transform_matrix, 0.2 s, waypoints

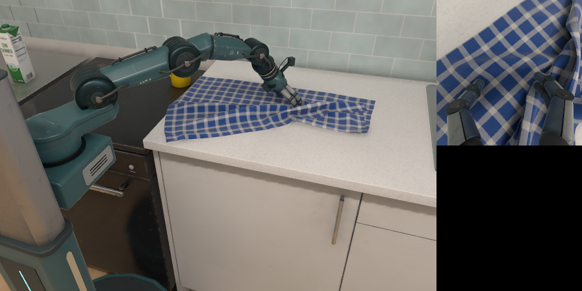R 616 -455 76, 40 -39 -83, -63 -77 7, 78, tips 0 -47 122, 10 44 123, -10 46 123. Camera -503 -665 699, 75 31 -58, 36 -93 -4
matrix: 0.667 -0.631 0.396 0.616 -0.497 -0.773 -0.394 -0.455 0.555 0.066 -0.830 0.076; gripper: 0.078; thumb: 0.000 -0.047 0.122; index: 0.010 0.044 0.123; middle: -0.010 0.046 0.123

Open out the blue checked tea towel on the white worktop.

matrix: 0.670 -0.632 0.389 0.616 -0.497 -0.771 -0.398 -0.456 0.552 0.073 -0.831 0.070; gripper: 0.063; thumb: 0.000 -0.042 0.123; index: 0.010 0.045 0.123; middle: -0.010 0.042 0.124
